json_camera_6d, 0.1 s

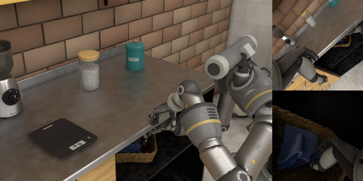R 27 279 1762, -16 86 49, -68 -45 57, 32, tips 12 17 104, 18 62 105, 4 62 105, -10 62 102, -23 64 91. L 103 126 1160, 0 90 44, 75 30 -59, 57, tips 13 -5 104, 17 -75 106, 3 -74 106, -11 -75 102, -24 -77 91. Camera 1093, 1 -89 -45
{"right": {"position": [0.027, 0.279, 1.762], "rotation": [-0.712, 0.242, -0.659, -0.684, -0.450, 0.574], "gripper": 0.032, "thumb": [0.012, 0.017, 0.104], "index": [0.018, 0.062, 0.105], "middle": [0.004, 0.062, 0.105], "ring": [-0.010, 0.062, 0.102], "little": [-0.023, 0.064, 0.091]}, "left": {"position": [0.103, 0.126, 1.160], "rotation": [0.656, -0.333, 0.677, 0.755, 0.295, -0.586], "gripper": 0.057, "thumb": [0.013, -0.005, 0.104], "index": [0.017, -0.075, 0.106], "middle": [0.003, -0.074, 0.106], "ring": [-0.011, -0.075, 0.102], "little": [-0.024, -0.077, 0.091]}}

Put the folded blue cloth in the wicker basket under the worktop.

{"right": {"position": [0.029, 0.282, 1.752], "rotation": [-0.554, 0.400, -0.730, -0.819, -0.417, 0.393], "gripper": 0.032, "thumb": [0.013, 0.017, 0.104], "index": [0.018, 0.062, 0.105], "middle": [0.004, 0.062, 0.105], "ring": [-0.010, 0.062, 0.102], "little": [-0.023, 0.064, 0.091]}, "left": {"position": [0.103, 0.126, 1.161], "rotation": [0.656, -0.333, 0.677, 0.755, 0.295, -0.586], "gripper": 0.058, "thumb": [0.013, -0.005, 0.104], "index": [0.018, -0.075, 0.105], "middle": [0.003, -0.074, 0.105], "ring": [-0.011, -0.075, 0.102], "little": [-0.023, -0.077, 0.091]}}
